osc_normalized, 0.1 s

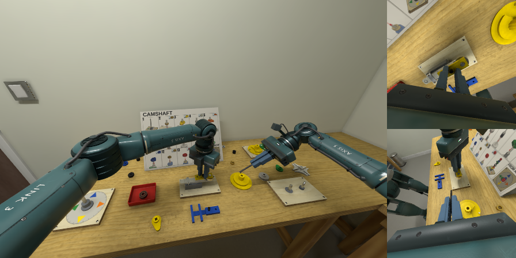R 500 -242 964, -12 81 -58, 99 14 -1, 4. L 512 -46 898, -1 0 -100, -61 -79 0, 17. Base. Camera 121 -1 1311, 89 -1 -46, -1 -100 0

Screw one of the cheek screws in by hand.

[0.000, 0.000, 0.000, 0.000, 0.000, 0.000, 0.99, 0.000, 0.000, 0.000, -0.001, 0.000, 0.018, 0.69, 0.000, 0.000, 0.000]
